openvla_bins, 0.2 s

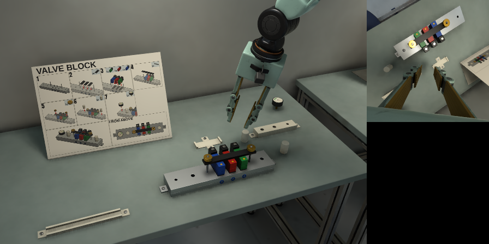R 182 -16 1209, -20 73 65, -92 -37 14, 45. Camera 823, 1 -81 -58

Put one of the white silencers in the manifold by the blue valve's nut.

137 123 138 125 117 102 65
